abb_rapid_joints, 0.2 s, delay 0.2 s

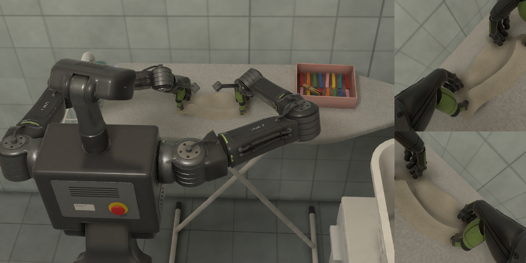R joints 95 65 -111 98 -112 40 -143, 541 -334 895, 1 2 -100, 99 15 2, 46, tips 15 14 124, 21 74 125, 4 75 125, -13 76 122, -28 77 109. L joints 81 -3 -93 72 47 -67 69, 547 -140 895, 3 -1 -100, -96 27 -3, 34, tips 16 -24 124, 21 -72 126, 4 -73 125, -13 -72 122, -28 -73 110. Torso joints 409. Camera -913 -367 2268, 69 9 -72, 8 -100 -5
T_ROB_R: MoveAbsJ [95.3,65.4,-111.4,98.2,-112.1,39.6,-142.9], vmax, fine, tool0;
T_ROB_R: g_MoveTo 45.5;
T_ROB_R: Set_thumb [14.9,14.4,124.2];
T_ROB_R: Set_index [20.9,74.5,125.0];
T_ROB_R: Set_middle [3.8,75.3,124.8];
T_ROB_R: Set_ring [-12.6,75.5,121.5];
T_ROB_R: Set_little [-27.9,77.1,109.4];
T_ROB_L: MoveAbsJ [81.3,-2.6,-93.4,72.3,46.7,-66.8,69.0], vmax, fine, tool0;
T_ROB_L: g_MoveTo 33.9;
T_ROB_L: Set_thumb [16.0,-23.6,123.9];
T_ROB_L: Set_index [21.5,-72.0,125.6];
T_ROB_L: Set_middle [4.1,-73.0,125.4];
T_ROB_L: Set_ring [-12.5,-71.6,121.6];
T_ROB_L: Set_little [-27.6,-73.4,109.6];
Set_torso [408.9];

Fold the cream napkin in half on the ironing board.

T_ROB_R: MoveAbsJ [94.9,64.6,-111.4,97.2,-111.9,39.2,-143.0], vmax, fine, tool0;
T_ROB_R: g_MoveTo 54.0;
T_ROB_R: Set_thumb [14.9,9.9,125.2];
T_ROB_R: Set_index [20.9,78.9,126.0];
T_ROB_R: Set_middle [3.8,80.9,125.8];
T_ROB_R: Set_ring [-12.6,80.0,121.5];
T_ROB_R: Set_little [-27.9,81.7,109.4];
T_ROB_L: MoveAbsJ [81.1,-3.1,-93.5,70.2,47.1,-66.1,67.5], vmax, fine, tool0;
T_ROB_L: g_MoveTo 51.5;
T_ROB_L: Set_thumb [13.8,-11.3,124.1];
T_ROB_L: Set_index [21.3,-82.2,125.7];
T_ROB_L: Set_middle [4.1,-77.4,125.3];
T_ROB_L: Set_ring [-12.5,-75.9,121.7];
T_ROB_L: Set_little [-27.6,-77.7,109.6];
